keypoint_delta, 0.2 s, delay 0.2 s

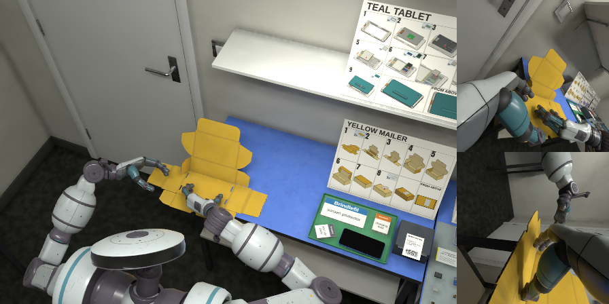R -196 1669 1079, 21 55 81, -95 -7 30, 104, tips 17 -3 153, 28 121 155, 6 120 155. L -381 1597 1111, 83 27 -48, -45 -17 -88, 86, tips 21 -5 153, 30 -110 155, 6 -111 155. Base. Camera 2487, -5 79 61, 100 6 0

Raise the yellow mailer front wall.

R502480510504513485496516492t504500500i502499500m500500500 L486498472501546518501498521i500500500m500500500 B500500500
